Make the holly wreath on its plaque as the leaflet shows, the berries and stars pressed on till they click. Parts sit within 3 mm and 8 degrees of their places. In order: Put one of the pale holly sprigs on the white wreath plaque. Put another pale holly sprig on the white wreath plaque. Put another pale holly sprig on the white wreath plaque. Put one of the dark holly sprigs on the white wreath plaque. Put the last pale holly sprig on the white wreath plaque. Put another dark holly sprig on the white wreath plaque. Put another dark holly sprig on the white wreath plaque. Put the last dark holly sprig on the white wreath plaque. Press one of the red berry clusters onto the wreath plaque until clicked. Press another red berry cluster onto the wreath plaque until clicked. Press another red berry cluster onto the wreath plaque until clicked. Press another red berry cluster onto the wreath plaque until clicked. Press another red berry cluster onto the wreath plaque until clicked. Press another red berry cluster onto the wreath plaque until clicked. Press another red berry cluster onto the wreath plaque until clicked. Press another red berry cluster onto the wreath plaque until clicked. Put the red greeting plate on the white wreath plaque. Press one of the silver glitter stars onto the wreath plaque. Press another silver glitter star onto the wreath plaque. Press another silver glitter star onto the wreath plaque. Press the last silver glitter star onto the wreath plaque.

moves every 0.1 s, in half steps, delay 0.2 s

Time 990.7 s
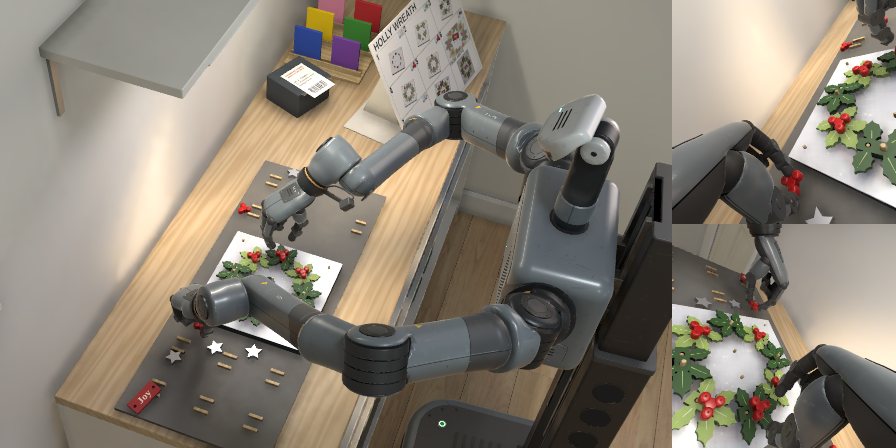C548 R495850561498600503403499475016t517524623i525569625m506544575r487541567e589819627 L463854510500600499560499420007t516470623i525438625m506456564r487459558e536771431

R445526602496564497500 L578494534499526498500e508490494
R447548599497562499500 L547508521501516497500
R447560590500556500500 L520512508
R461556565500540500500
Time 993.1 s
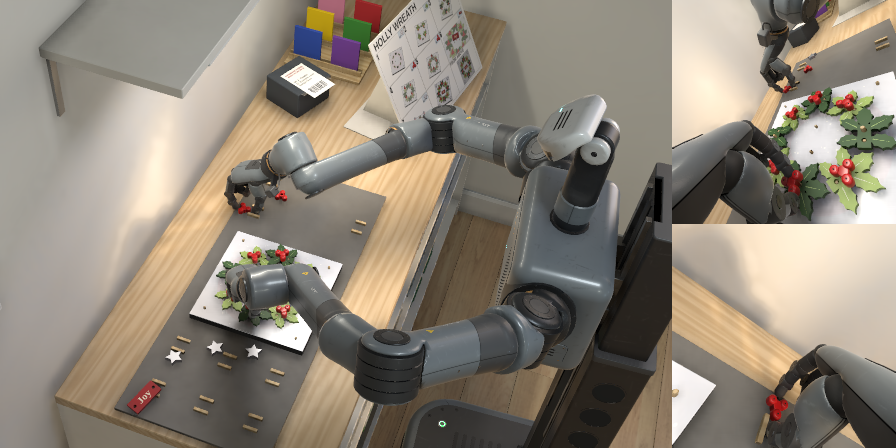C548 R475866594501600500411501545016t517524623i525569625m506544575r487541567e584825620 L483853519498600500538501408007t516471623i525439625m506455563r487458557e538770428

hold
hold
L502500499
L501496497
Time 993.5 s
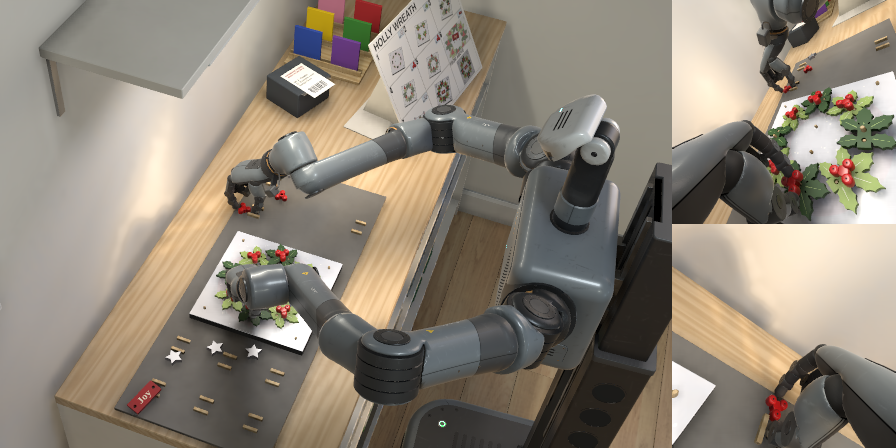C548 R475866594501600500411501545016t516524624i525569625m506544575r487541567e584824620 L483853519498600500538501408007t517471623i525439625m506455563r486457557e538770428

L502496499
L504496503500502500500
L504500503
L501502502
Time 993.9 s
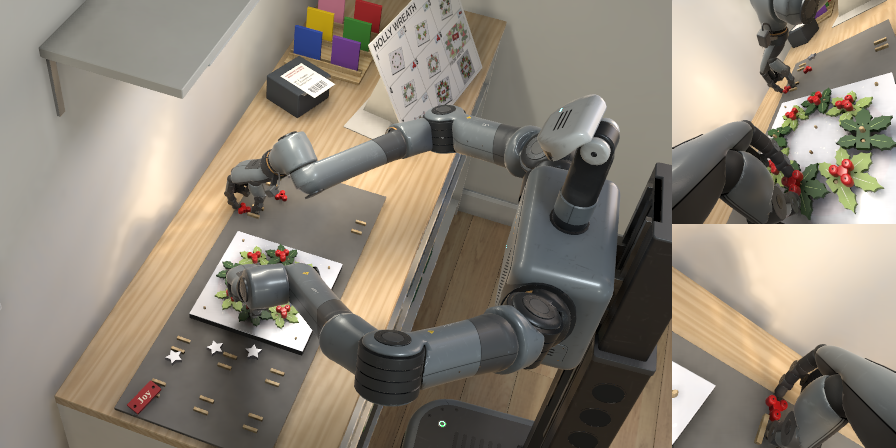C548 R475866594501600500411501545016t516524624i525569625m506544575r487541567e584824620 L484853519498600500537501407007t517471623i525439625m506455563r486457557e538770428

L498504501
L500504500
L502506499
hold
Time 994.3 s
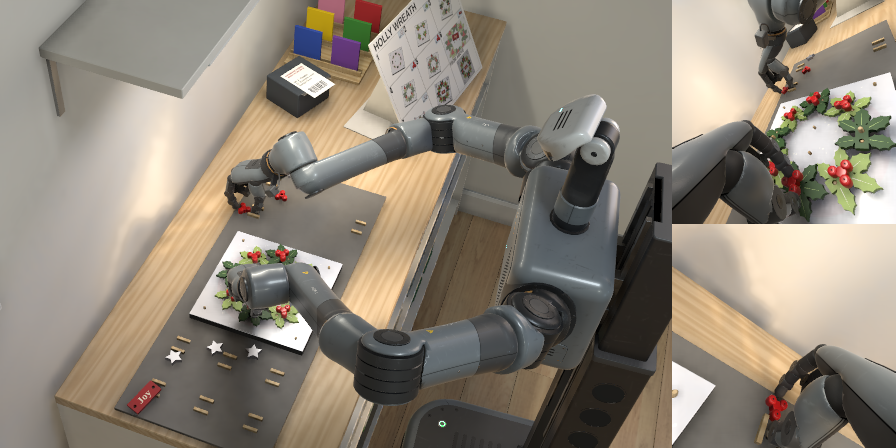C548 R475866594501600500411501545016t516524624i525569625m506544575r487541567e584824620 L484853520498600500537501407007t517471623i525439625m506455563r486457557e538770428

L500504500
hold
hold
hold
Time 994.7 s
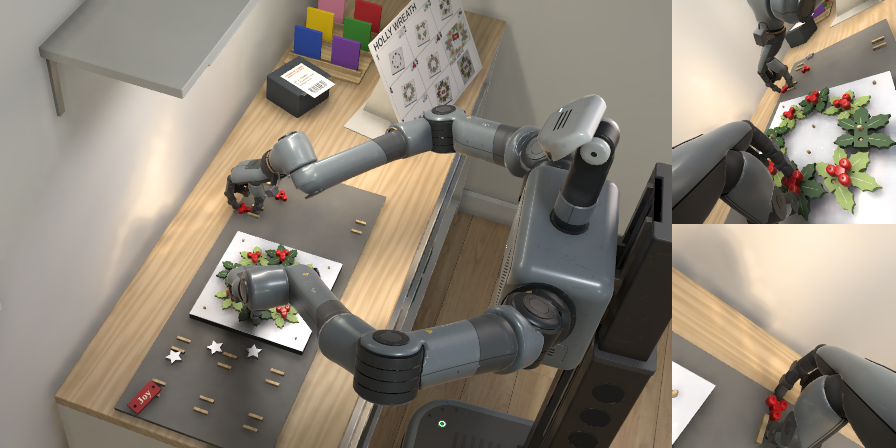C548 R475866594501600500411501545016t516524624i525569625m506544575r487541567e584824620 L484854519498600500537501407007t517471623i525439625m506455563r486457557e538770428

Rt500505500i499494500 L500504500
Rt500507500i499493500 L500508500
Ri499493500 L500510500
Rt500506499i499493499 L503512501
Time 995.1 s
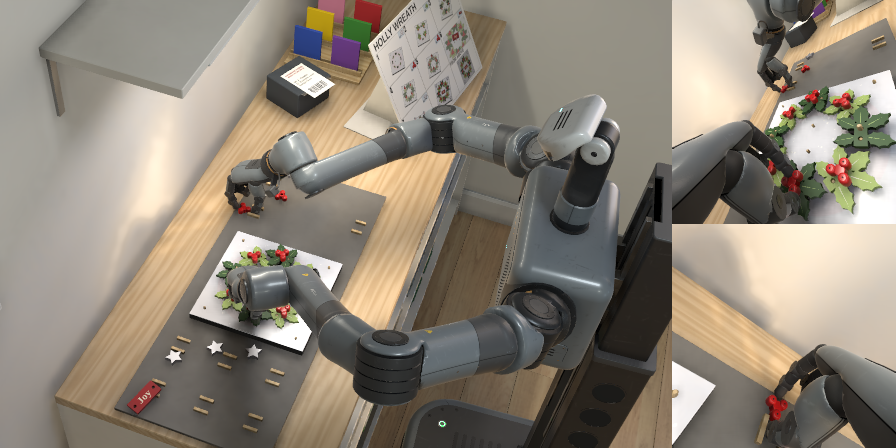C548 R475866594501600500411501545013t516525624i525566626m506544575r487541567e584824620 L484855520498600500537501407007t517471623i525439625m506455563r486457557e538770429

Rt501504499 L503510501500500500500
Rt501509497i499490496m500500497r500500498
Rt502514496i499486495r500500497 L502508499
Rm500500497 L502504499
